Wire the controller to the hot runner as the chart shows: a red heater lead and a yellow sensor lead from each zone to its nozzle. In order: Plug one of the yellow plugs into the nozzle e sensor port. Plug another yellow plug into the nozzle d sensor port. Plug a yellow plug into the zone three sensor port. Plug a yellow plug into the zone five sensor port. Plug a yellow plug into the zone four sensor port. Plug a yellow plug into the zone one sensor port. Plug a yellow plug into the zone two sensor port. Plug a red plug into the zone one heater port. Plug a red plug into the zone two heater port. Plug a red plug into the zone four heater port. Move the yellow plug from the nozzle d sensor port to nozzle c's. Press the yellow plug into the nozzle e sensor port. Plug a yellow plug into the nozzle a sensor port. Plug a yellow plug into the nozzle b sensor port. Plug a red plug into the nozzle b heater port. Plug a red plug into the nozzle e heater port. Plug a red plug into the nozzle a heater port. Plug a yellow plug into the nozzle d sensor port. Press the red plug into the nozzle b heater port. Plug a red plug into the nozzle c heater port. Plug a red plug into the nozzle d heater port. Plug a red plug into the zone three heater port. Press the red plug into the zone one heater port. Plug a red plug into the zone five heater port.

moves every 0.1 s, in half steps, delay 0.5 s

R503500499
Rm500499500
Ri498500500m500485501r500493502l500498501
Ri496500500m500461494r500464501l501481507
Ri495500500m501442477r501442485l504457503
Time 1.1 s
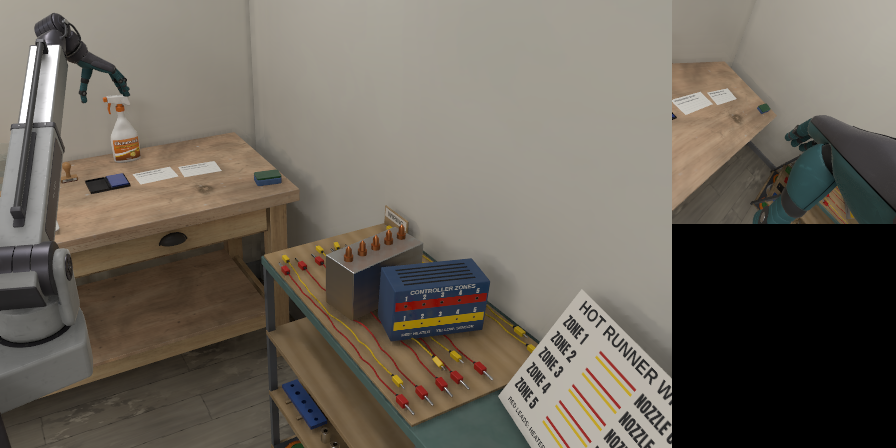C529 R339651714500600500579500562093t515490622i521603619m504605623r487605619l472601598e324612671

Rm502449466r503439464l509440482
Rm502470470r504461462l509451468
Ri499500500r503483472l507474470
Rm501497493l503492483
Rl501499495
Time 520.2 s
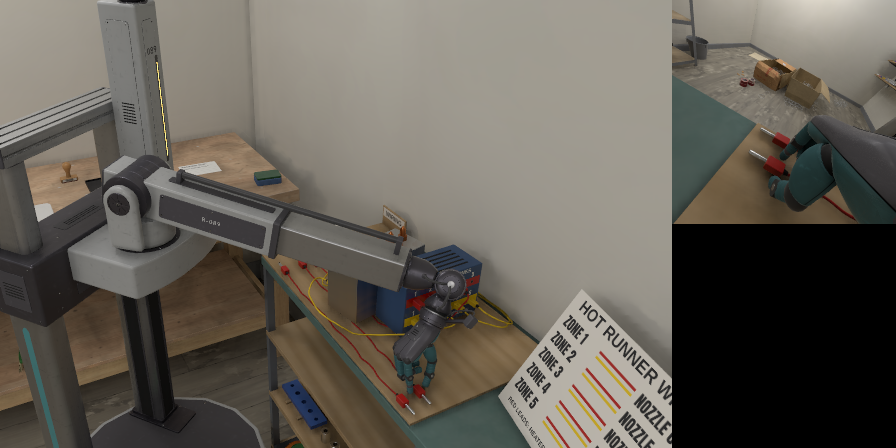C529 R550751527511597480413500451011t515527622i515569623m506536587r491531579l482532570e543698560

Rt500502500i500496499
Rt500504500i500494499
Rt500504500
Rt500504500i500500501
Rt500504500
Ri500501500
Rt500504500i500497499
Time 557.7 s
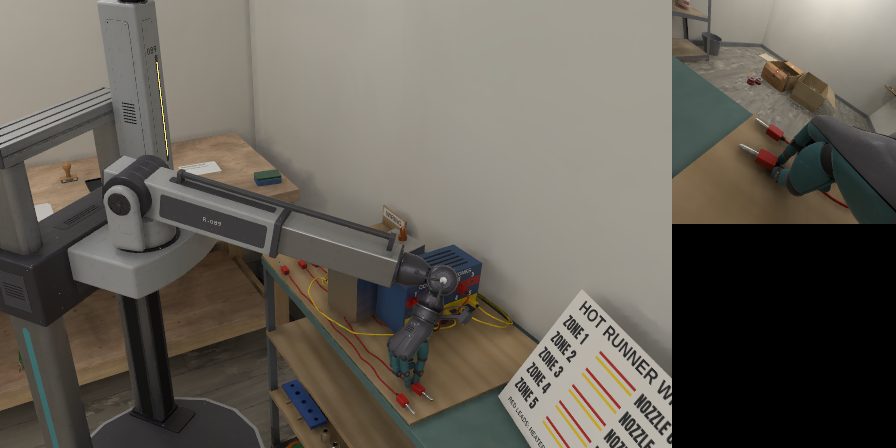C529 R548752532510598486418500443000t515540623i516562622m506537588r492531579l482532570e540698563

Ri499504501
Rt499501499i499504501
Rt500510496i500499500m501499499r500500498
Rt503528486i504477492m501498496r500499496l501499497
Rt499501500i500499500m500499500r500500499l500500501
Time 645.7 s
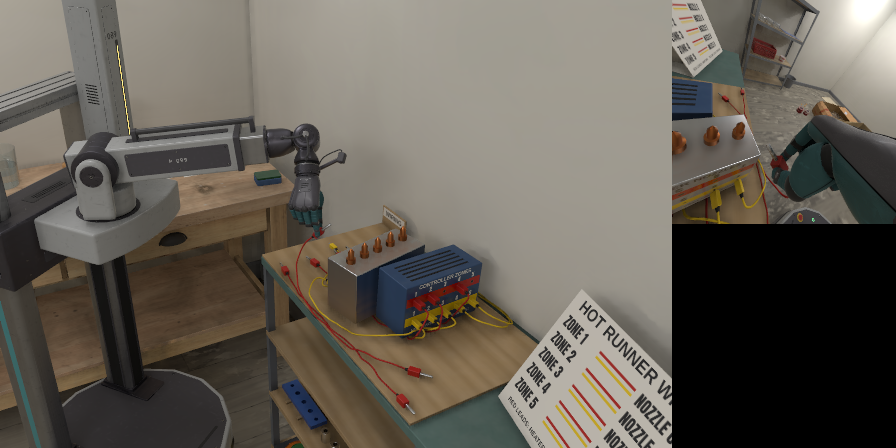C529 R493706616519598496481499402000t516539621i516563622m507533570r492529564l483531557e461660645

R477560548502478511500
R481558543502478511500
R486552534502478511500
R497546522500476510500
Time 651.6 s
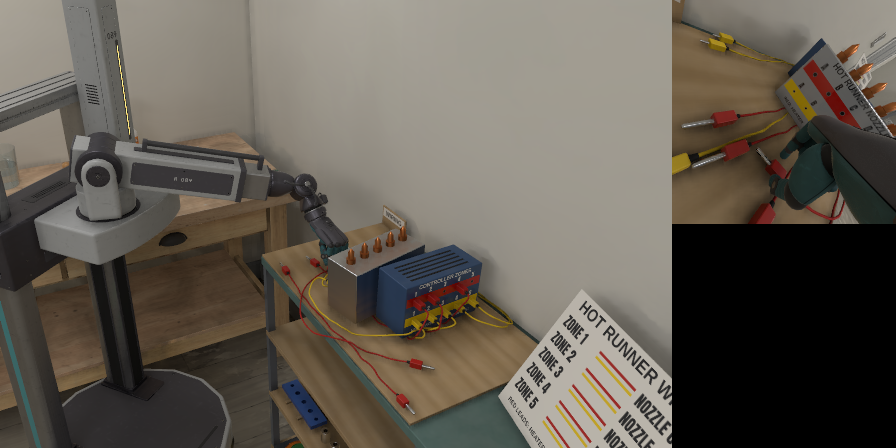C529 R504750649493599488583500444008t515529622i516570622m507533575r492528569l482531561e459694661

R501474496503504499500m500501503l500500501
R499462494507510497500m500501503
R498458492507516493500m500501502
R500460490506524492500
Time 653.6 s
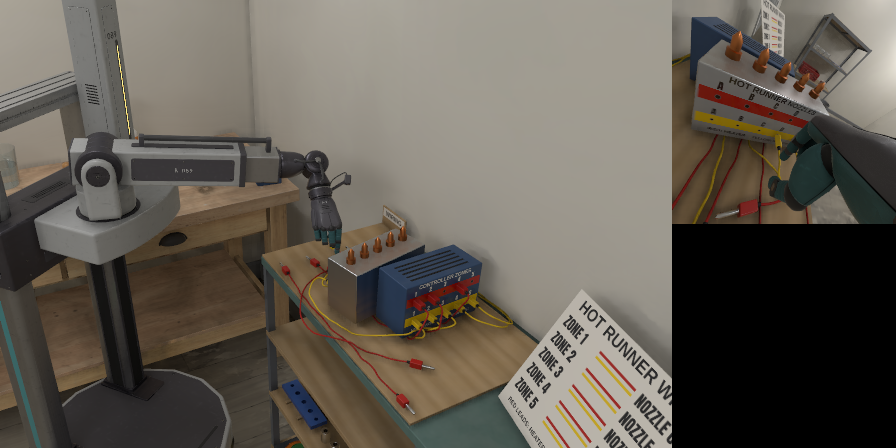C529 R505731640510599497521494402010t515527622i515568623m507536586r492531578l482532570e466681662

R502504482492532494500
R502504482493532493500
R502504482493532493500
R503504481493534493500
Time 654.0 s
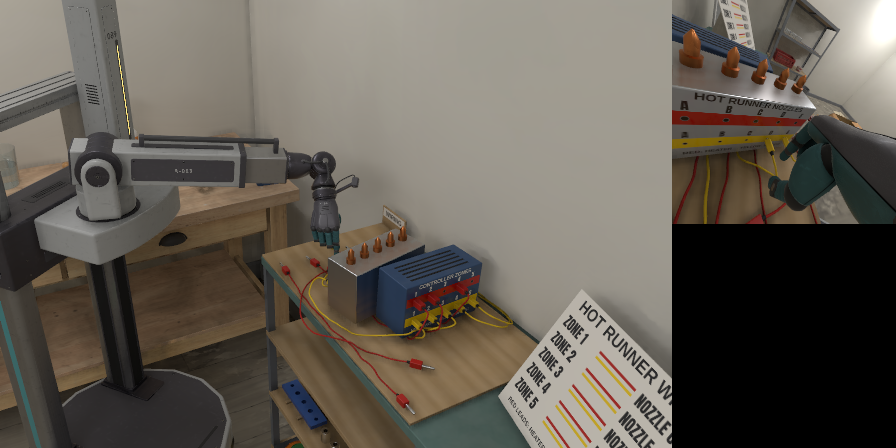C529 R506731636517598491493492401010t515527622i515568623m507536586r492531578l482532570e471682662

R505506482493532493500
R507506483492532494500
R510506482492534494500
R511510483493534493500
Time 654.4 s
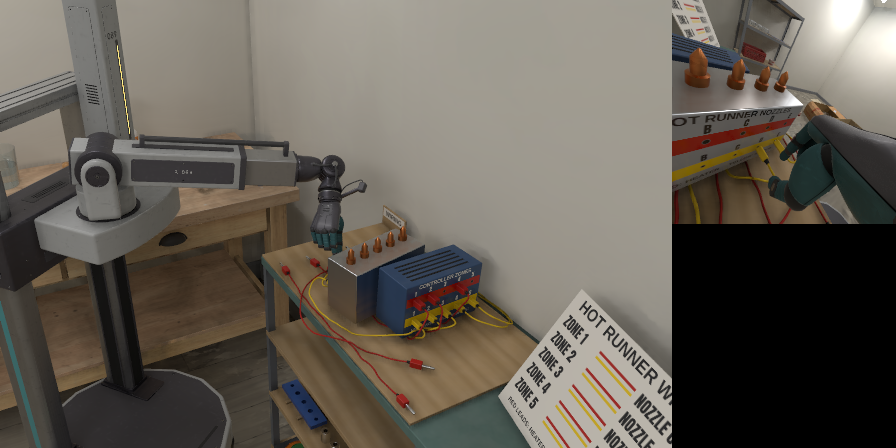C529 R506732632519596481468488406010t515527622i515568623m507536586r492531578l482532570e477684663

R511516483493532496500
R512518486494528498500
R511516488496520499500
R507510490498514499500
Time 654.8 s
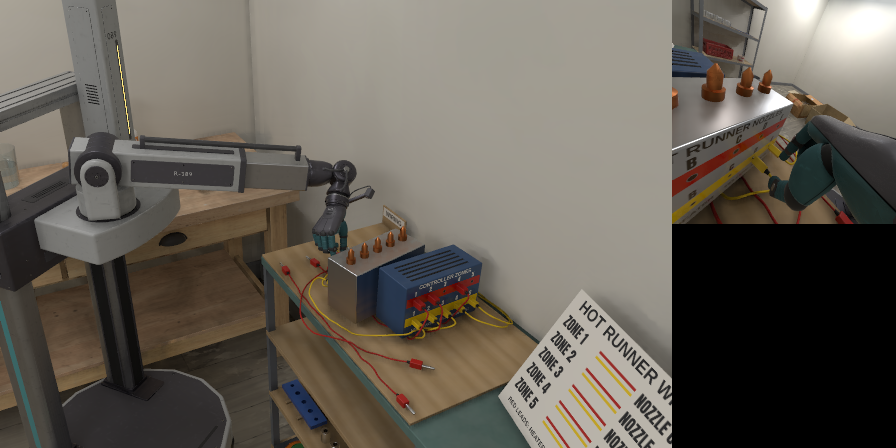C529 R507733628518594471445485418010t515527622i515568623m507536586r492531578l482532570e485687663

R503504495498506499500
hold
hold
hold
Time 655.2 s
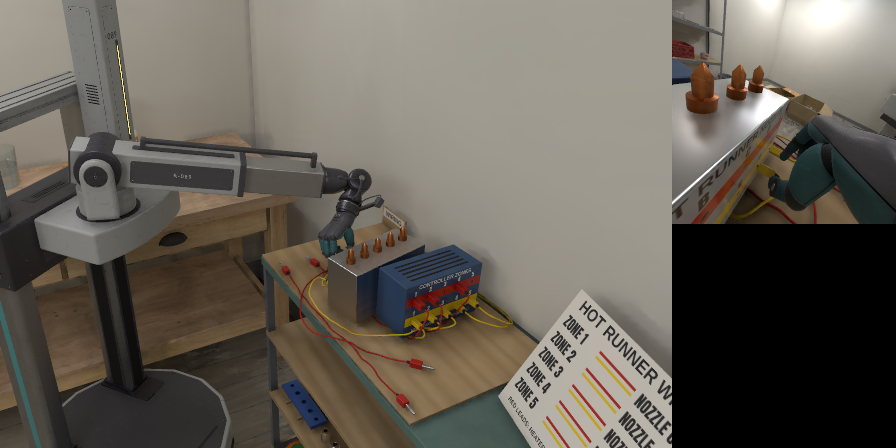C529 R510736625513592462428483433010t515527622i515568623m507536586r492531578l482532570e495691661

R502508494
R503514492
R504516493502500501500
R504516493
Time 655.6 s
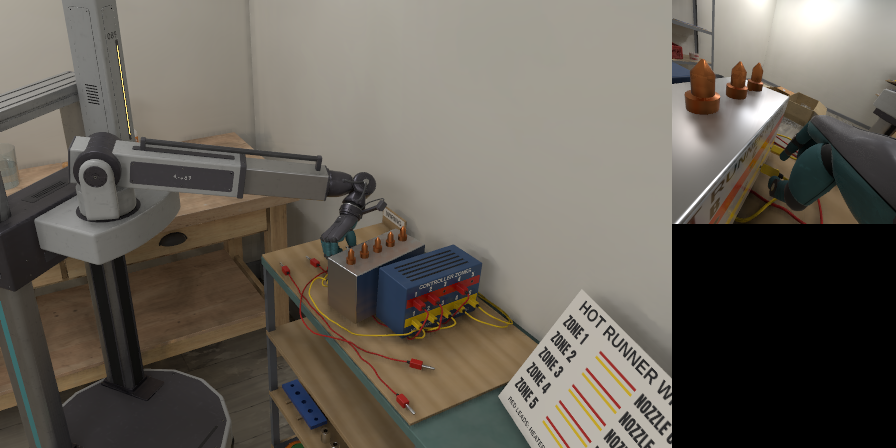C529 R510737624512591461425483436010t515527622i515568623m507536586r492531578l482532570e498693660

R503516492
R503516492
hold
hold
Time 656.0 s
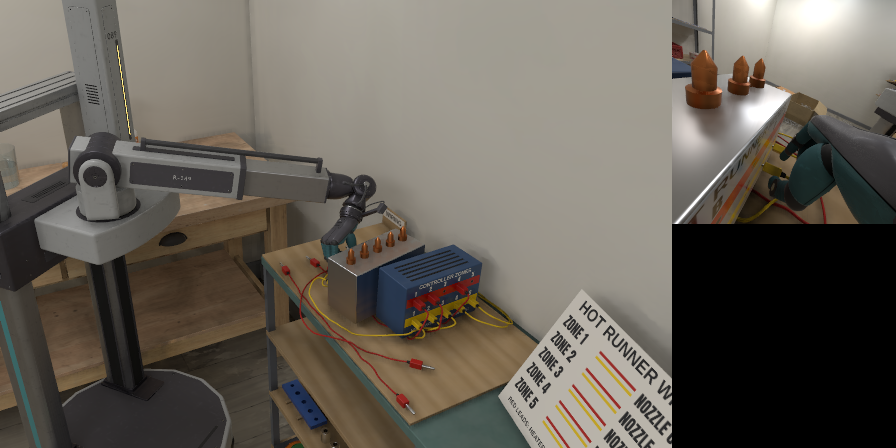C529 R511739624512591461425482436010t515527622i515568623m507536586r492531578l482532570e499695659

R501500498
hold
Rt500501500i500502500
Rt500505500i500499500
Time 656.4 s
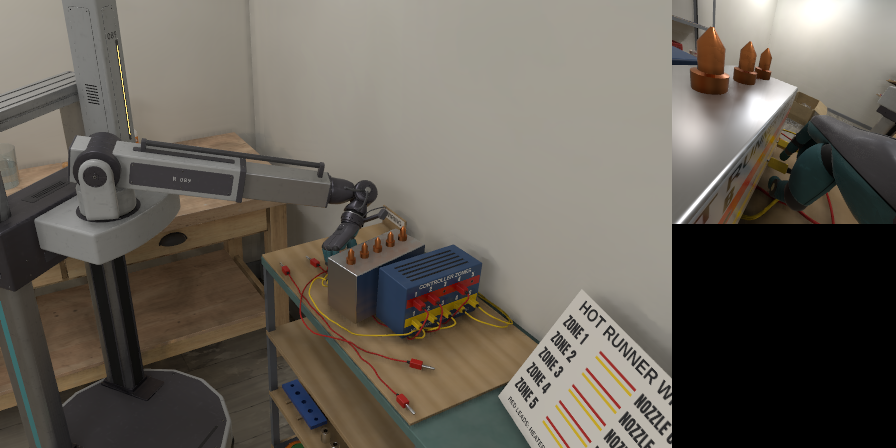C529 R511742623512591461425482436010t515527622i515568623m507536586r492531578l482532570e500698658

hold
Rt500504500i500499500
Rt500504500i500498500
Rt500504500
Rt500504500
Rt500503500i500498500
Rt500503500i500498500
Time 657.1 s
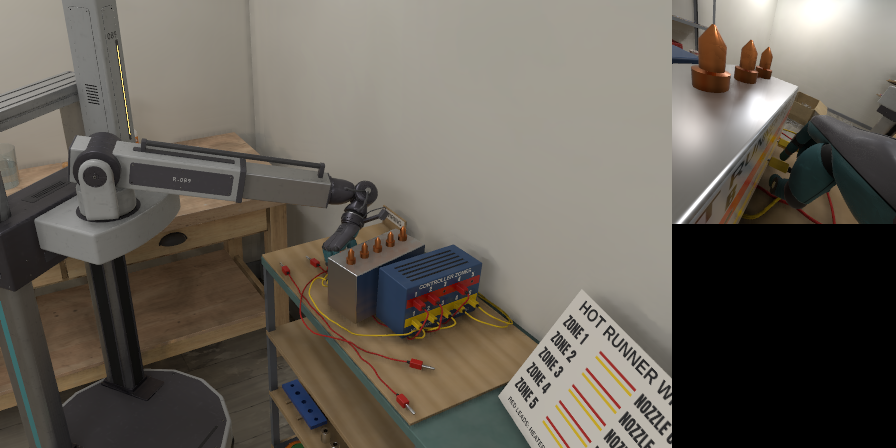C529 R511742623512591461425483436008t515529622i515568623m507536586r492531578l482532570e500698658

Rt500503500i501497500
Rt501507497i501493499r500500499
Rt503523489i504476493m500499497r500499496l501500498
Rt506536477i507462483m500498496l501499496
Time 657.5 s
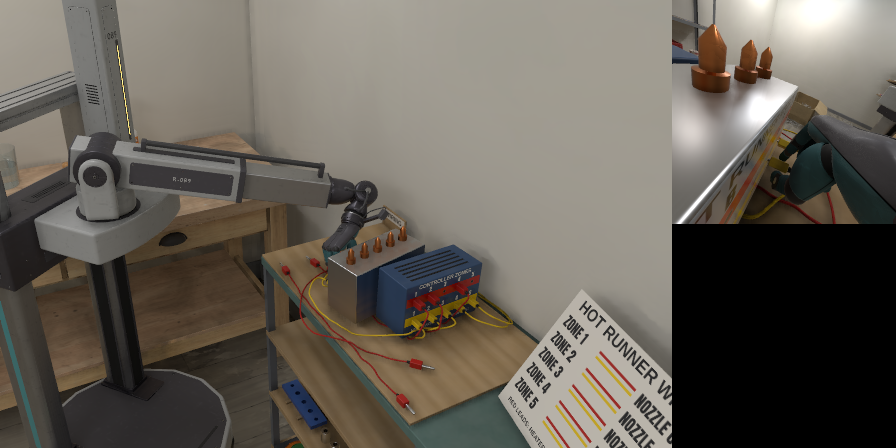C529 R511742623512591461425483436001t515535622i515566623m507536586r492531578l482532570e500698658

Rt506537475i508459479m500498496r500499496l502499496
Rt506538475i509457477m500498496r500499496l502499496
Rt506537476m500498496r500499496l502500496
Rm500498496r500499496l501499496
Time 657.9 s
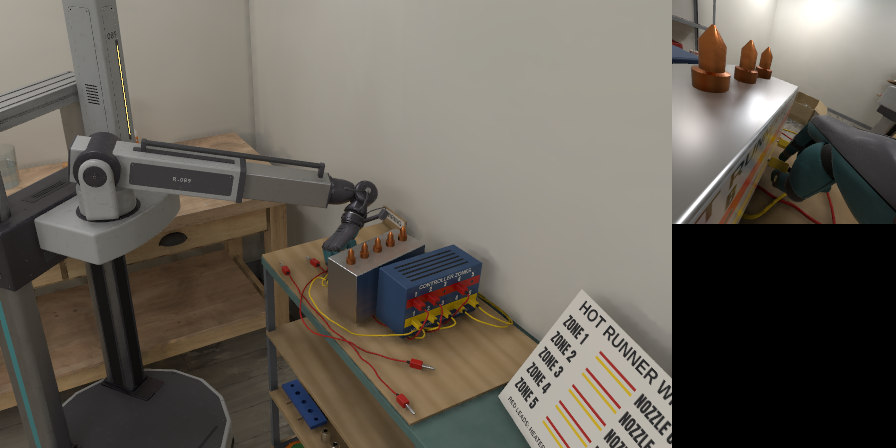C529 R511742623512591461425483436000t515536622i516565623m507536586r492531578l482532570e500698658

Rm500499496r500499496l501499496
Rm500499496r500499496l500500497
Rm500499496r500499496
R498500499m500499496r500499496l500500498
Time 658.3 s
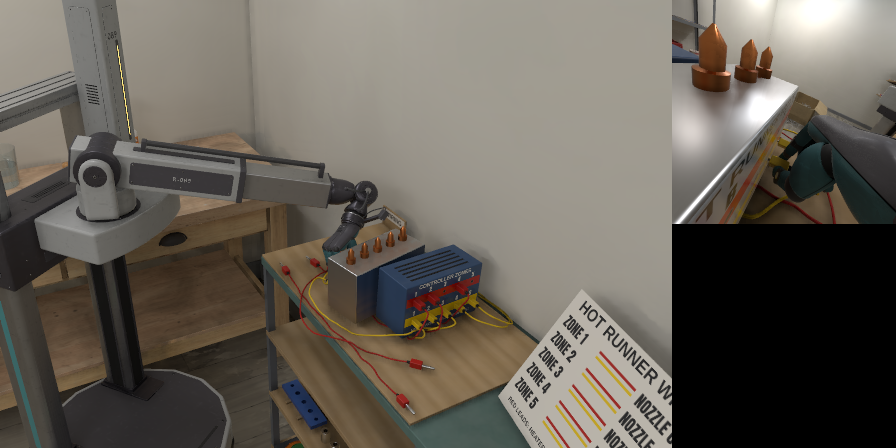C529 R512743623512591461425482436000t516541620i516562622m507535583r492530574l483531565e500698658

R496500502m500499496r500500496l500500498
R492500504m501499496l500501498
R490498508m501499496r500500497
R488498511t504537476m500499496r500500497
R489498512
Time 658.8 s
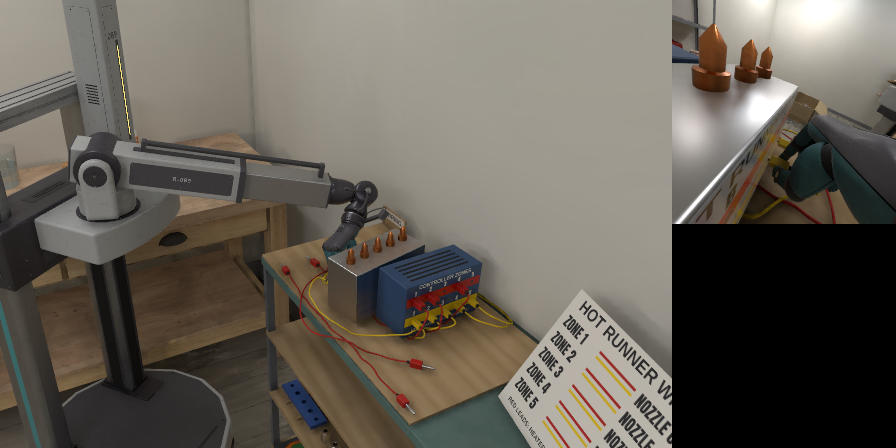C529 R512742623512591461425483436000t516541620i516562622m506533578r492528568l484530559e500698658

R498500513t505536476m500500497r500501498
R509500516
R519500518
R525500520
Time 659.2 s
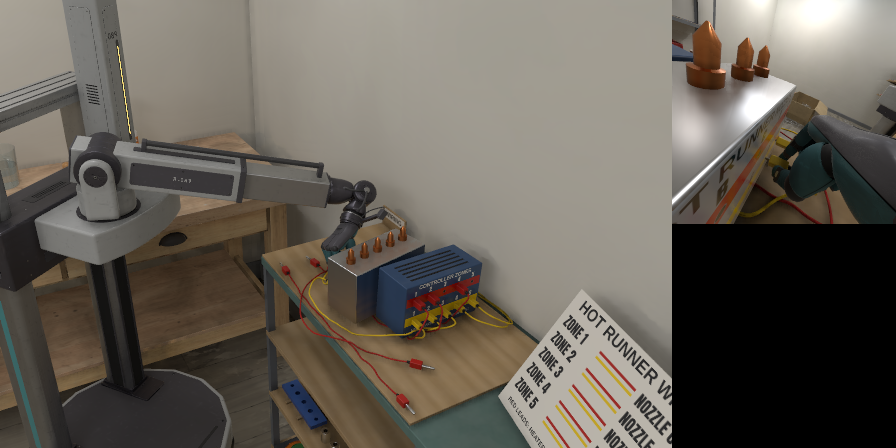C529 R510743624512591461425483436000t517541620i516562622m507532573r492528565l483531557e499698659

R526500518
R523500516
R519500511
R514500507
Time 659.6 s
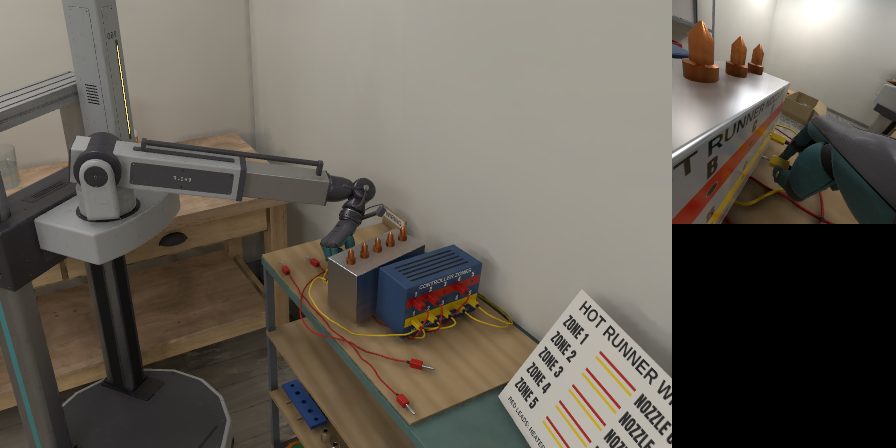C529 R511742628512591461425482436000t516541620i516563622m507532570r492529564l483531556e499698662

R508500503
hold
hold
hold
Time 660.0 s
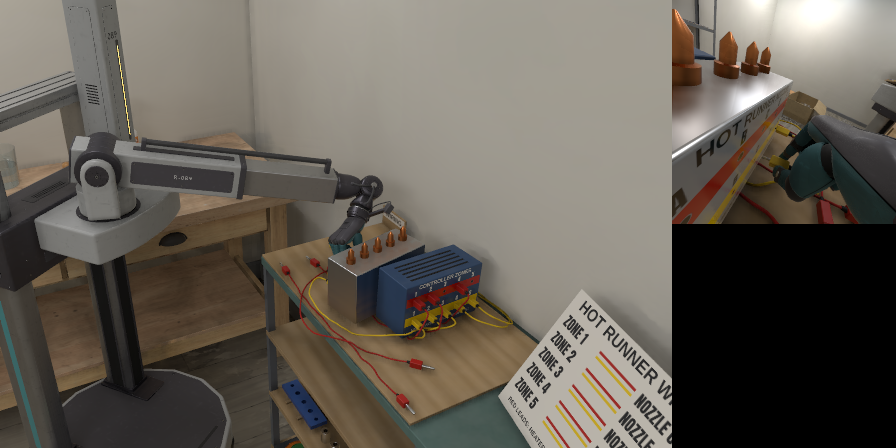C529 R516742631511591461425482436000t516541620i516563622m507532570r492529564l483531556e504698666

Rt505535477
hold
R502498497
R503498495
R504498493
R504498493
R503500495
R503500495
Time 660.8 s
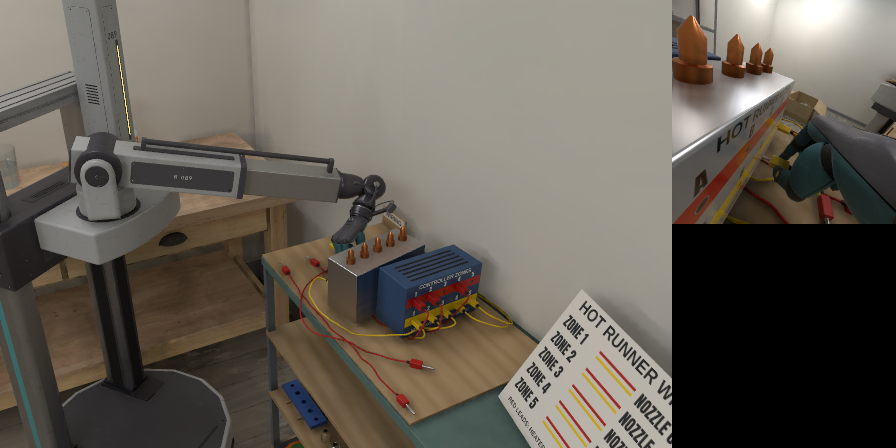C529 R517743633512591461425483436000t516541620i516563622m507532570r492529564l483531556e506698667

R503500495
R503500495
R503500495
R502500494
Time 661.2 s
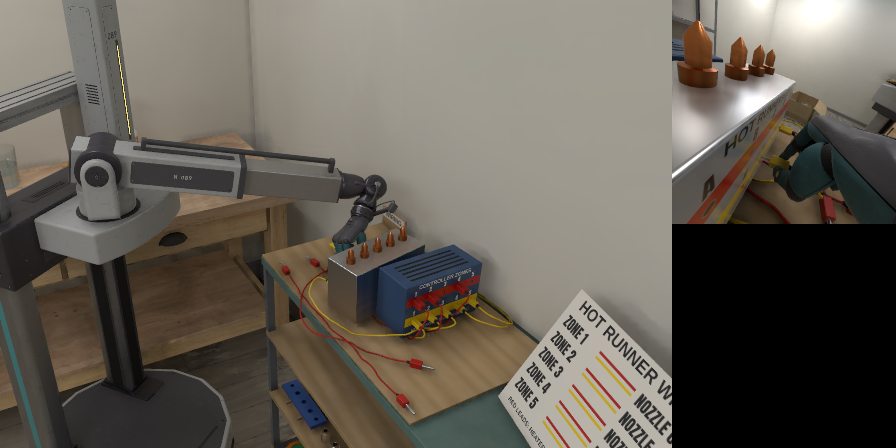C529 R518742632512591461425483436000t516541620i516563622m507532570r492529564l483531556e507698666

hold
hold
hold
R502500497t506534478i509456476
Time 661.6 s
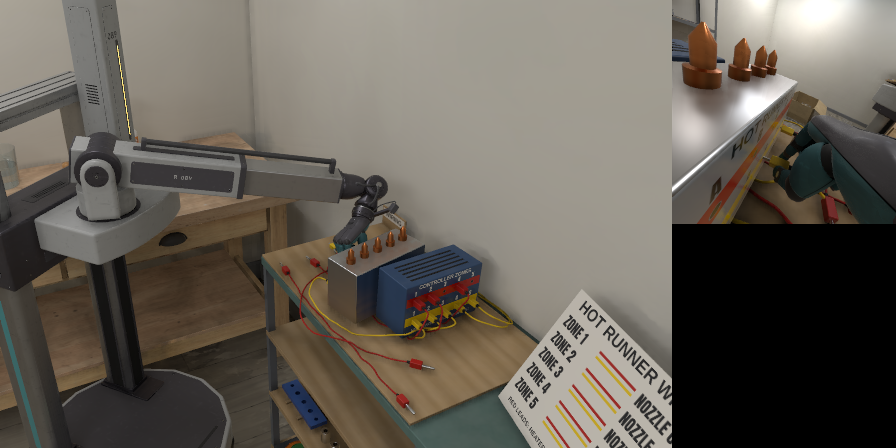C529 R519742631512591461425483436000t516541620i516563622m507532570r492529564l483531556e507698666

R504500493
R506500492
R508500491
R508500491
R508500491
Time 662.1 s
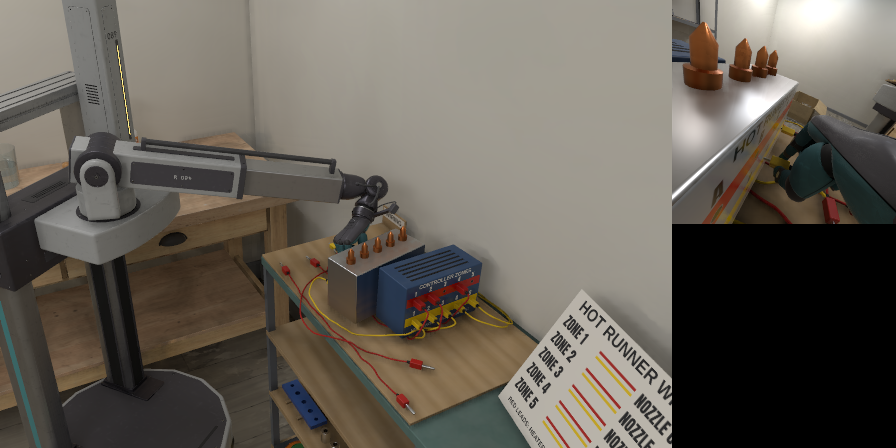C529 R519742631512591461425483436000t515541620i516563622m507532570r492529564l483531556e508698666

R510500492
R510500492
R513500492
R513500492t509533479i510456476
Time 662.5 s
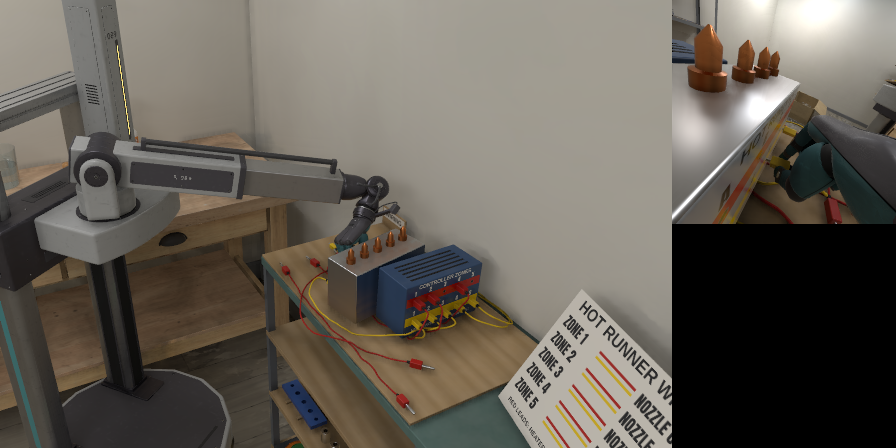C529 R520742630511591461425482436000t514541620i516563622m507532570r492529564l483531556e508698665

R513502492
R516502491
R499500497500500500500
R497500498
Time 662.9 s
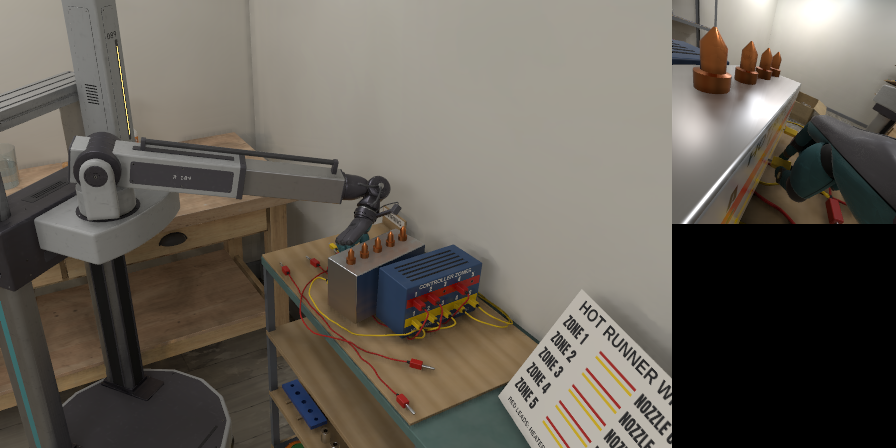C529 R520742630511591461425482437000t513542620i516563622m507532570r492529564l483531556e509698665

R499500497500498500500
hold
hold
hold
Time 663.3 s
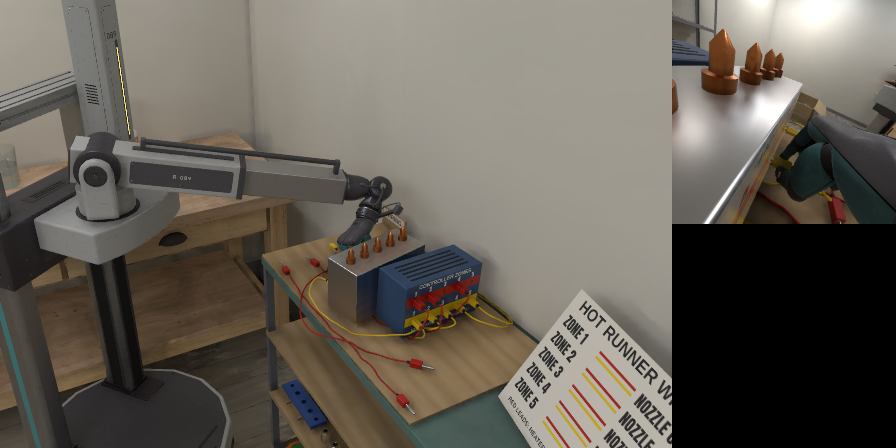C529 R521742630511591461424482437000t513543619i515564622m507532570r492529564l483531556e511698664

R503500495
R506500494
R508500496t509533480
R509500494
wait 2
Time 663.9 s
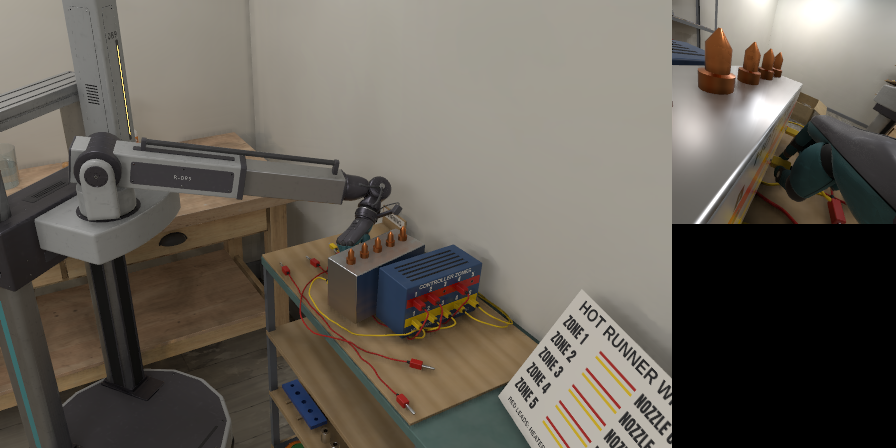C529 R521742629511591461425482437000t514542620i516563622m507532570r492529564l483531556e510698664

R509500494
R512500493
hold
Rt510531480i511454475
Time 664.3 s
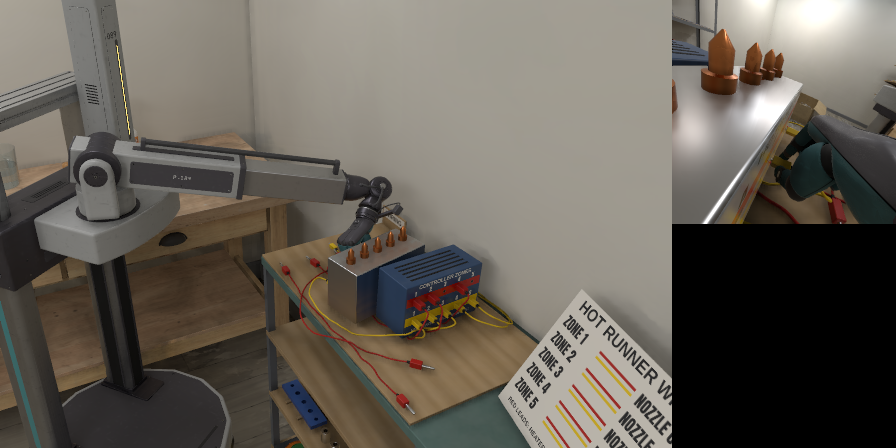C529 R521742629511591461425482437000t514542620i516563622m507532570r492529564l483531556e510698664

hold
hold
R502500497
R497500501
R495500504
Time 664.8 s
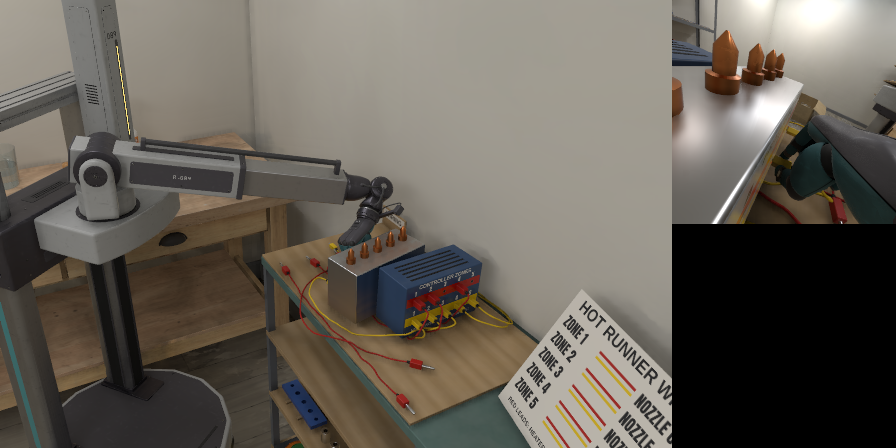C529 R522742629511591461424482437000t514543620i515565622m507532570r492529564l483531556e511698664

R492498504
R492498504
hold
hold
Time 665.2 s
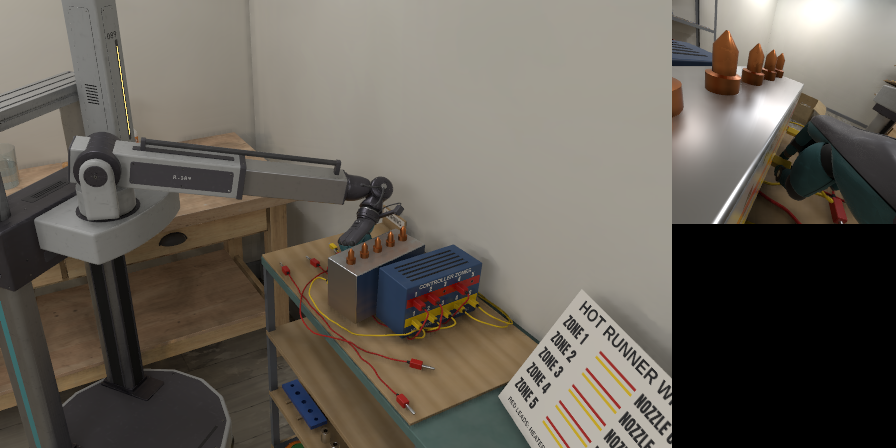C529 R522742629511591461425482437000t515543620i515564622m507532570r492529564l483531556e511698664

hold
hold
R497498501t502518492i504475492
R498498499t499500500i500501500r500500501
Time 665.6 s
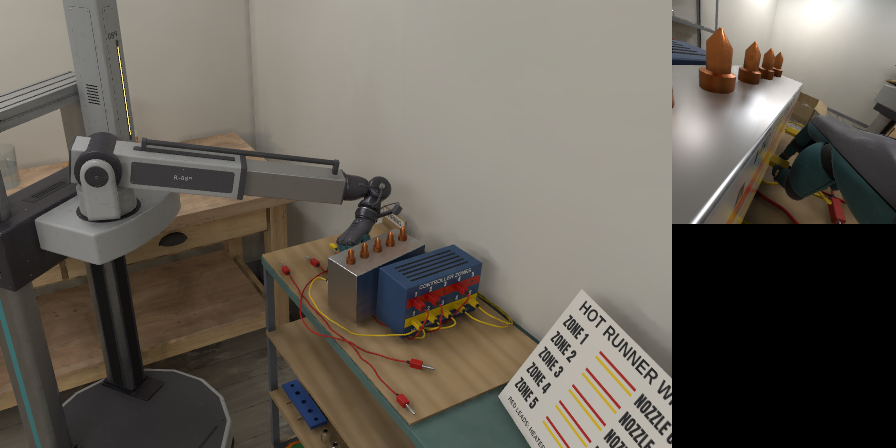C529 R521742630512591461425482436000t517542620i516563622m507532570r492529564l483531556e509698665

Rt500499500i499501500r499500500
Rr500500499
Rt500500499i498500499r500500499
Rt500500499
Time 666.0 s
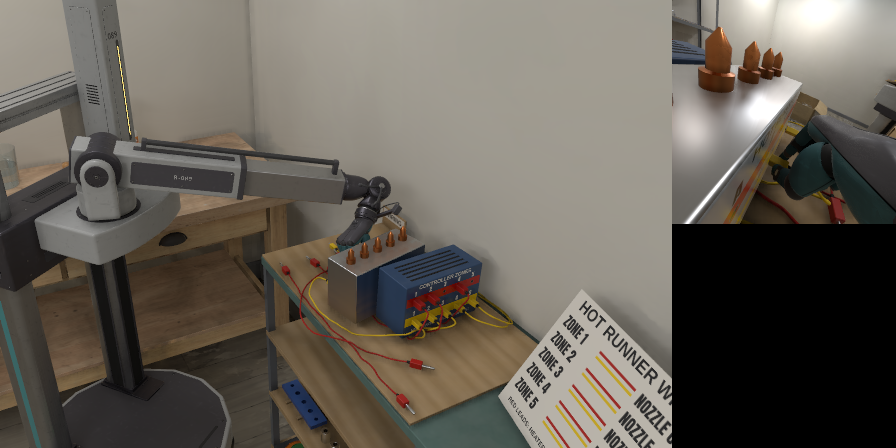C529 R521742630512591461425482436000t518542620i516563622m507532570r492529564l483531556e509698665

Rt500497500i499503500
Rt500497499
R501498498t500498500
R501488503t499495500i500502500m500500503r500500504l499501504
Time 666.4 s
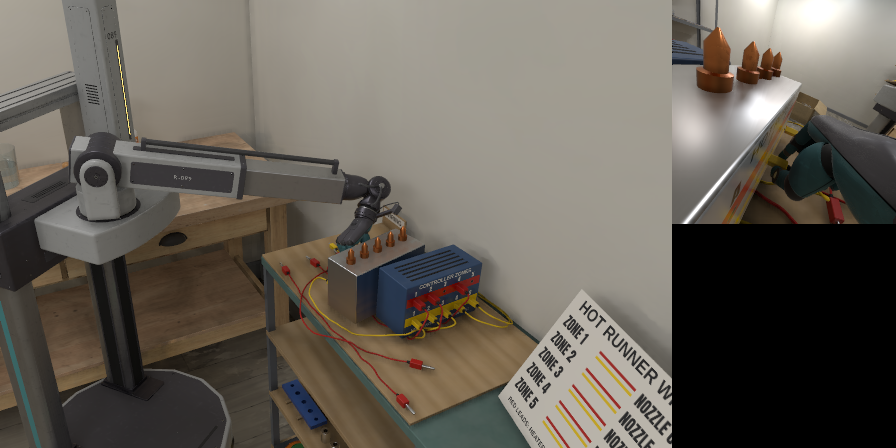C529 R521742630511591461425482436000t518539621i517566623m507532569r492529564l483531556e509698665

R498478506t498492501m499502510r500499506l499500506
R494476506m499501508r499501509l500500509
R488476499t498495501m499503511r499502508l500501507
R476482489i500499500r499501504l500500506
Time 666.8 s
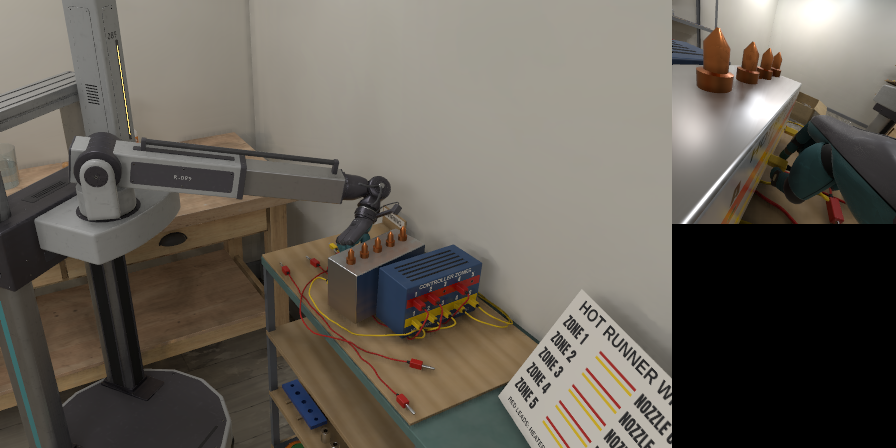C529 R521742630511591461425482436000t518537620i515568623m507532569r492529564l483531556e509698665

R467488478i499498501m500502507r500501503l500500505
R461492471i500497500m500501503r500501503l500500504
R461494469497500501500m500501503
R461500464l500501502
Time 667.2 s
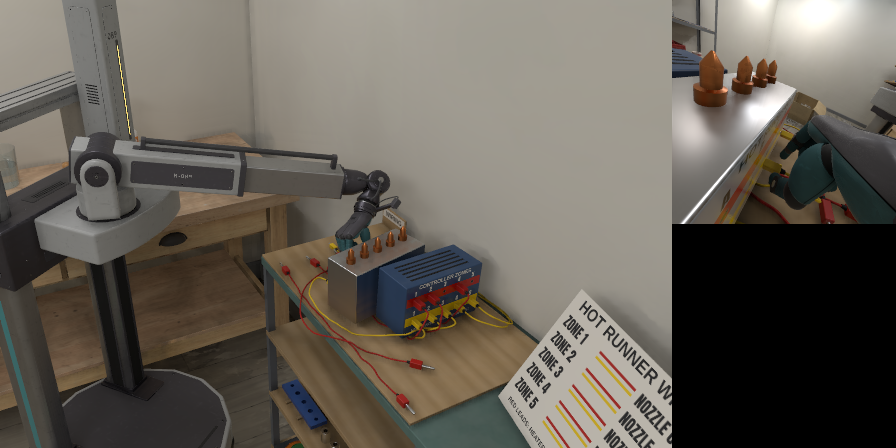C529 R520738632511591461425482436007t516530621i516570623m506533578r492529572l482531564e509695666

R463506463
R466508465
R471510468
R482518473
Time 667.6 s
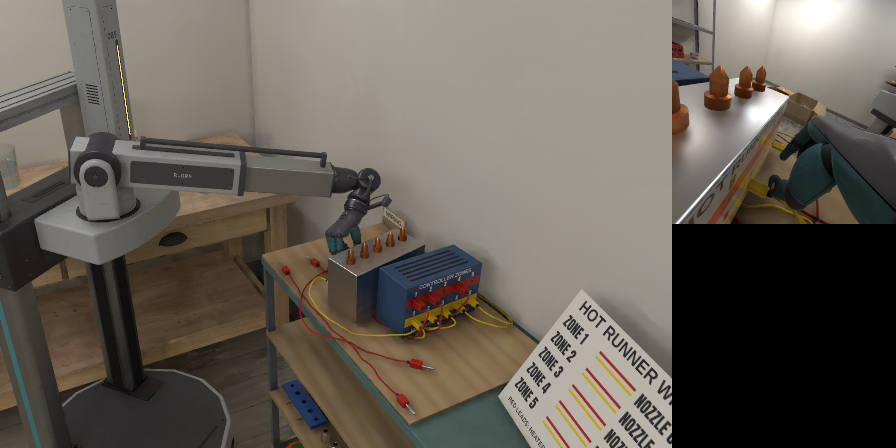C529 R512735627512591461425482436009t515528622i515568623m506535585r492531577l482532569e502692663

R493524478
R500524486
R502522489
R502512494
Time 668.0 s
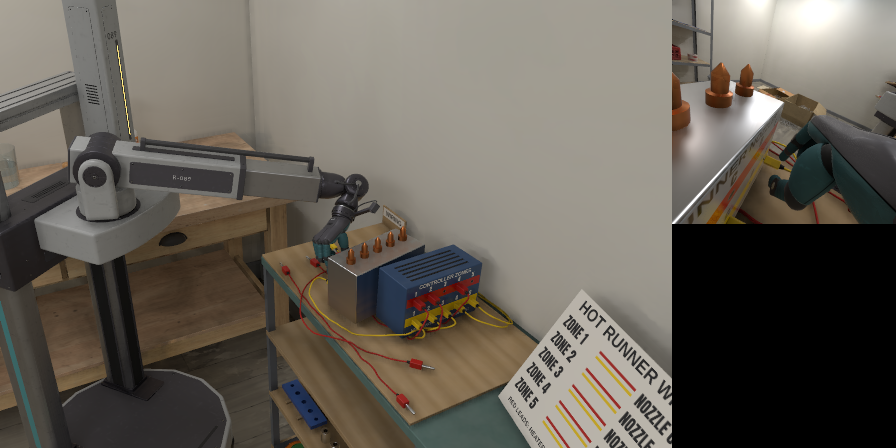C529 R504736620511591460425482436008t515528622i516567623m506536587r492531578l482532570e493693657

hold
R501500498
hold
Rt500501500i500502500
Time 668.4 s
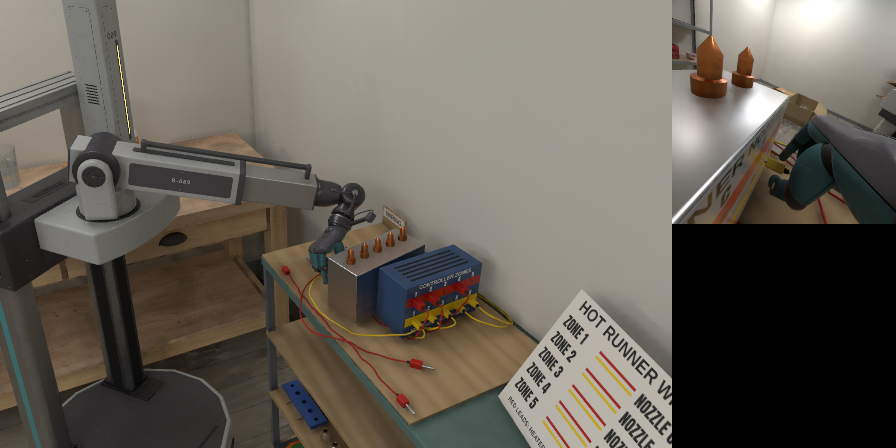C529 R503741616511591460425481437008t515528622i516567623m506536587r492531578l482532570e491697653

Rt500504500i500499500
hold
Rt500504500i500499500
Rt500504500i500499500
hold
Rt500503500
Rt500503500i500499500
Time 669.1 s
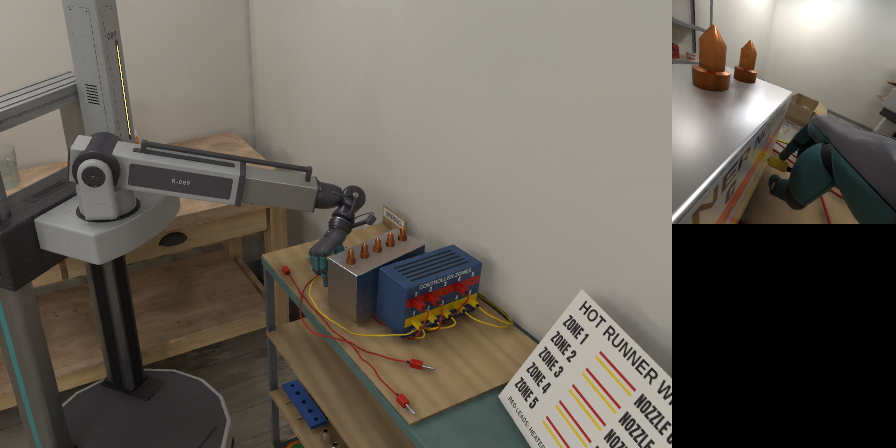C529 R503742616511591460425481437008t515529622i516568623m506536587r492531578l482532570e491698653

Rt500503500i500498500
Rt500503500
Rt499503500i500497499
Rt500506498i500493499
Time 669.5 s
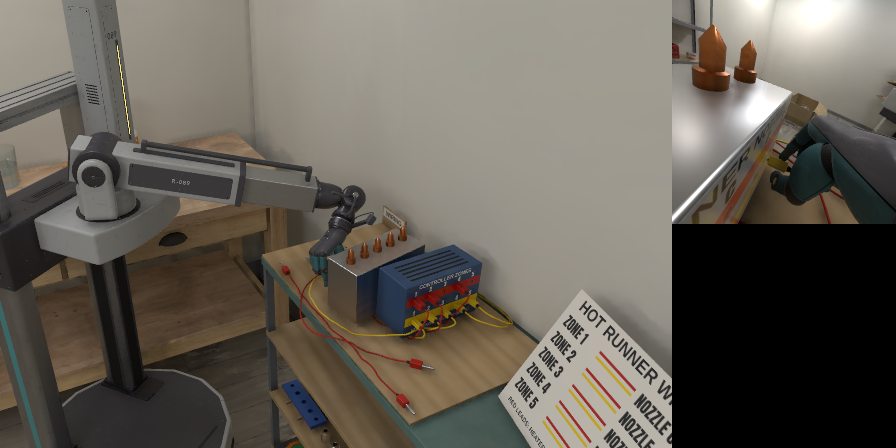C529 R503742616511591460425481437003t515534622i516566623m506536587r492531578l482532570e491698653

Rt503522489i504476493m500499496r500499497l501499497
Rt506536478i508461483m500498496r500499496
Rt506538474i508458478m500498496r500499496l502499496
Rt506538475i508457477m500498496r500499496l502500496
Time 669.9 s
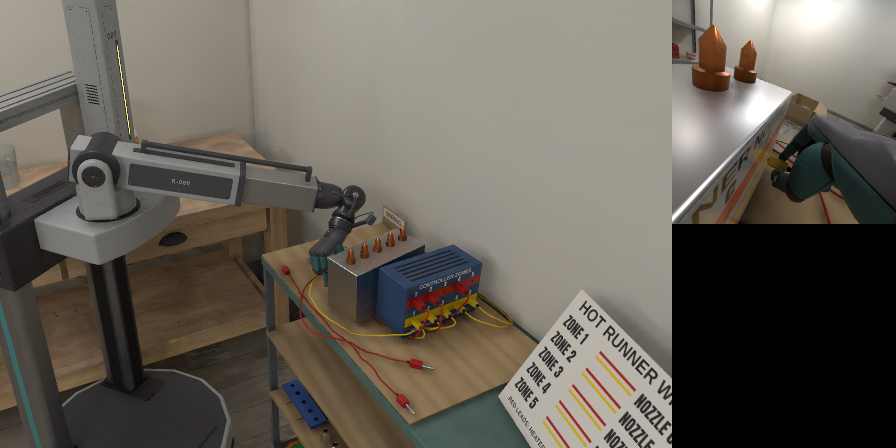C529 R503742616511591460425481437000t516537622i516565623m506536587r492531578l482532570e491698653

Rm500498496r500499496l502500496
Rm501498496r500499496l501499496
R502500497m501499496r500499496l500499496
R506500494m501499496r500499496l500499496
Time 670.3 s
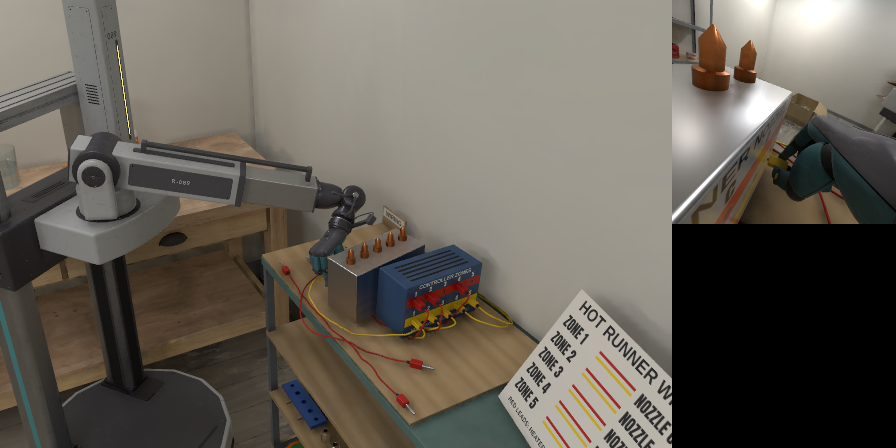C529 R503742616511591460425481437000t516540621i517563622m506535584r492530576l482531568e491698653

R508498496m500499496r500499496
R509498494i509456476m500499496r500499496l501500498
R510500492
R513500492t507536476m500499496r500500497l500501499
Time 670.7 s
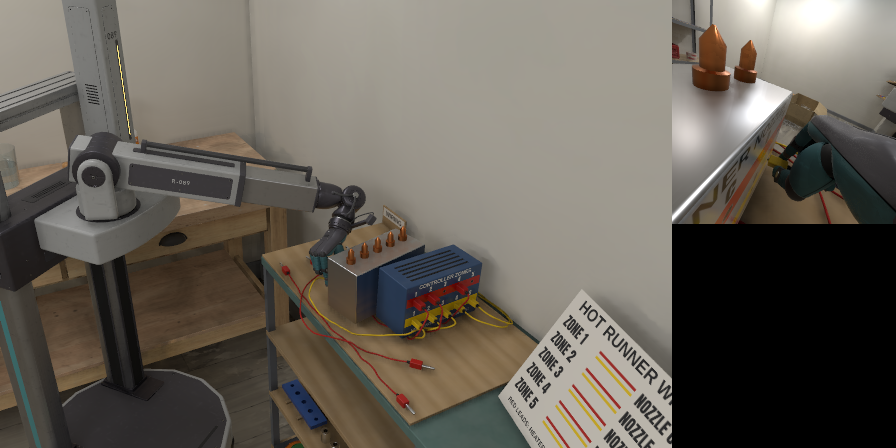C529 R503742616511591460425481437000t516541621i516562622m506534582r492529572l484531563e491698653

R513500492
R513498492t507534477i510454475m500499496r500500497l500501499
Rt507533478i510453475m500499496
R501500498500500500500
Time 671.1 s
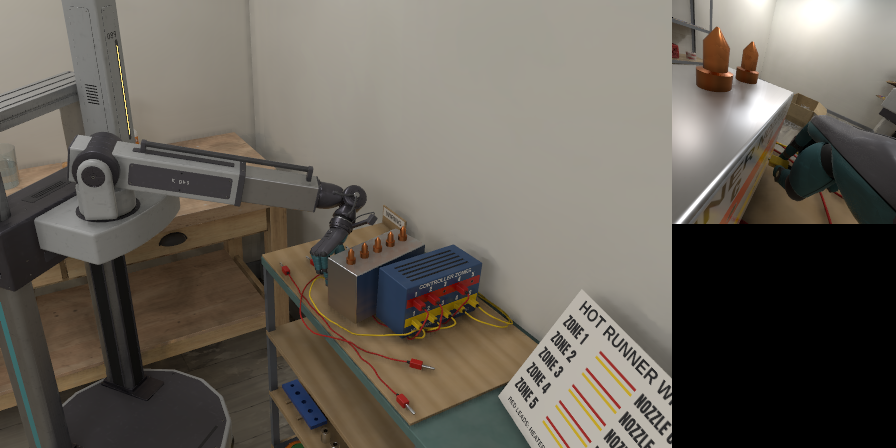C529 R503742616511591460425481437000t515542620i516563622m507534579r492528568l484530559e492698652

R499500497m501499496r500501498
R503500495500498500500
Rm500499496
hold
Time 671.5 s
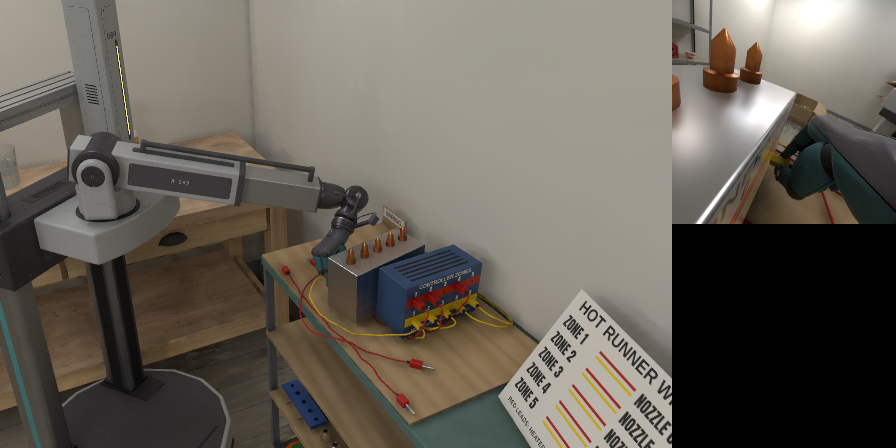C529 R504742615511591460425481437000t515544619i515565623m506534577r492528566l483531557e494698652

R503500495
hold
R499498497501498498500
R498498499
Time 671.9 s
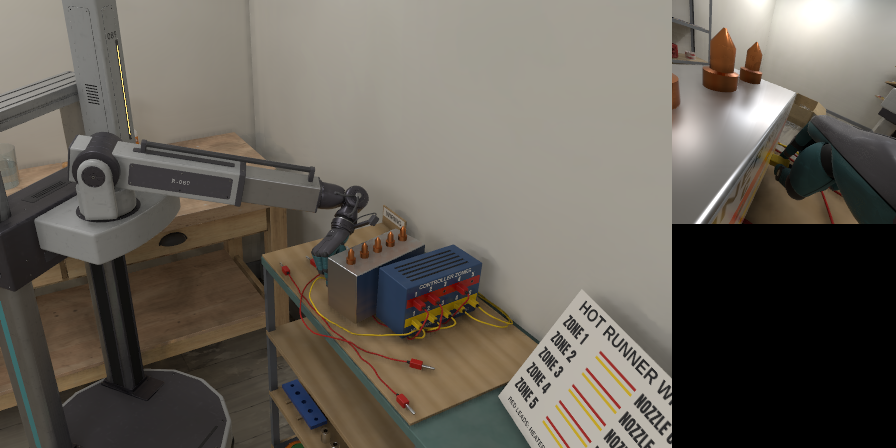C529 R504742615510591460425481437000t515544620i515565623m507533572r492528564l483531556e493698652

R496500502
R493498503
hold
hold
Rt505533479
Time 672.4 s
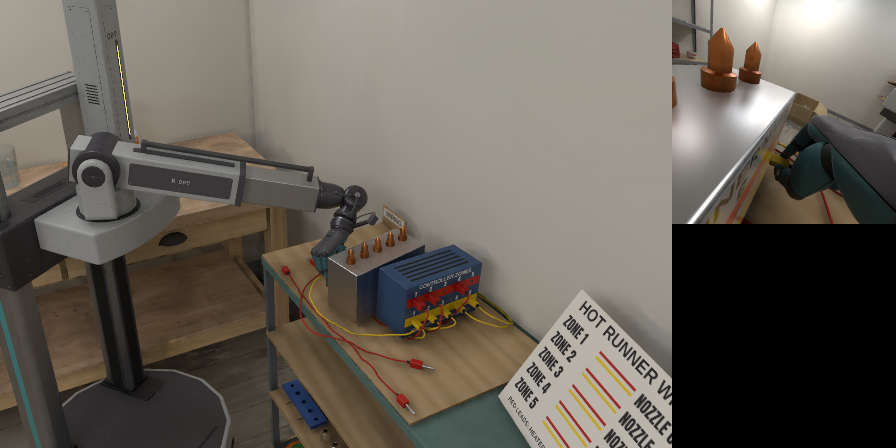C529 R504742615511591460425482436000t515544620i515565623m507533570r492529564l483531556e493698652

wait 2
R497498501t502520490i505472490
R498498499t500502499i500497499r500500499
Rt500500499i500501500r500501500
Rt500500499i500501500r499500500
Ri500501500r500500499
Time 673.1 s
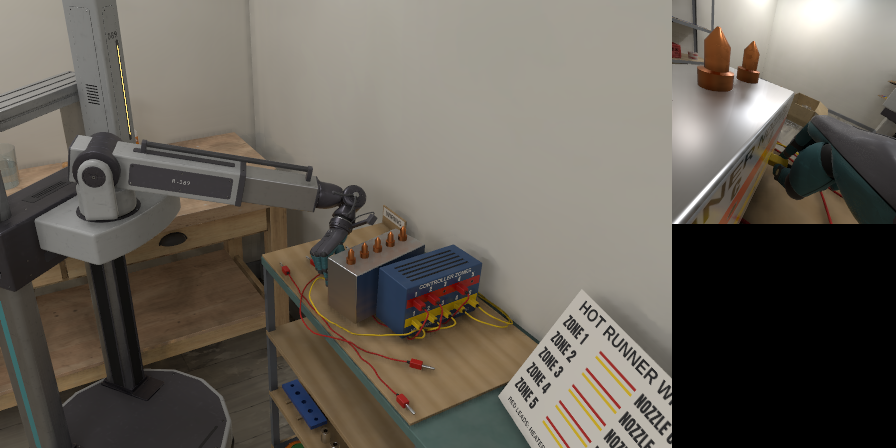C529 R504742616512591460425482436000t517543620i516564623m507533570r492529564l483531556e492698653

R501500498t500500499i500501500r500500499
Rt500497499i500505500
Rt499490501i500506501m500500506r499501505l500500506
R498496499t499489501m500501505r499501506l500499507
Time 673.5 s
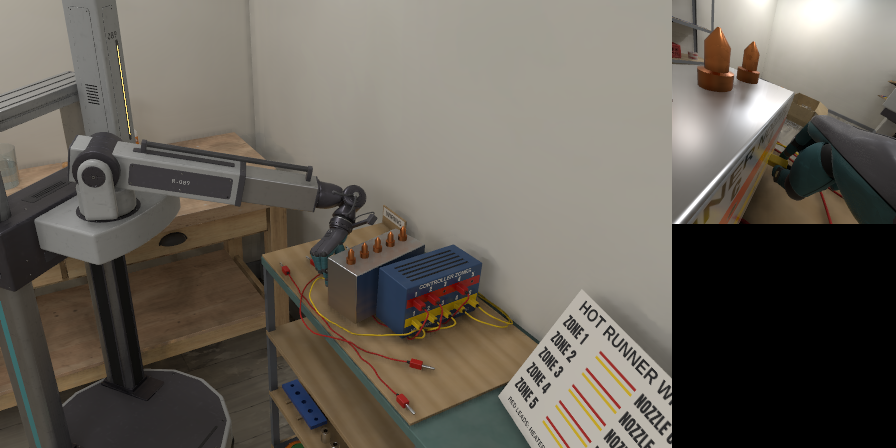C529 R504742616512591460425482436000t517541621i515565622m507533570r492529564l483531556e492698653

R498482503t499491502i500501500m500502511l499500507
R497468512500498500500i500498500m500501506r500500505l500500506
R498464521503486499500i499497500m500501504r500500505l499502508
R500468524506474499500i500497500m500501505
